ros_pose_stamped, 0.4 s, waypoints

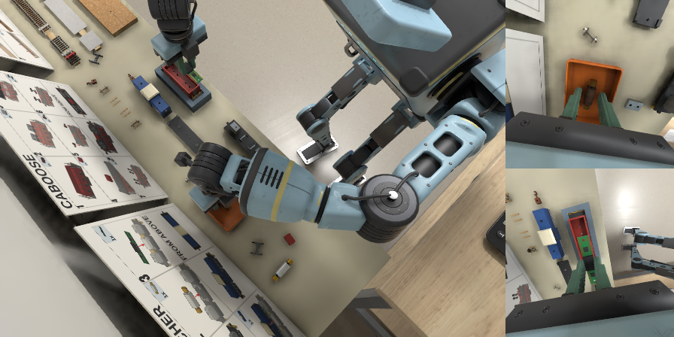R 508 -217 117, 0 0 -100, -99 -16 -1, 17. L 606 78 25, 0 2 -100, -99 -15 0, 31. Camera 681 310 888, -19 -28 -94, -83 56 1
right_pose: {position: {x: 0.5084, y: -0.2173, z: 0.1166}, orientation: {x: -0.761, y: 0.649, z: 0.000, w: 0.003}}
right_gripper: {position: 0.0170}
left_pose: {position: {x: 0.6064, y: 0.0776, z: 0.0252}, orientation: {x: -0.759, y: 0.651, z: 0.007, w: 0.007}}
left_gripper: {position: 0.0308}

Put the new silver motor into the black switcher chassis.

right_pose: {position: {x: 0.5084, y: -0.2172, z: 0.1167}, orientation: {x: -0.761, y: 0.649, z: 0.000, w: 0.003}}
right_gripper: {position: 0.0000}
left_pose: {position: {x: 0.6053, y: 0.0892, z: 0.0823}, orientation: {x: -0.742, y: 0.671, z: 0.010, w: 0.006}}
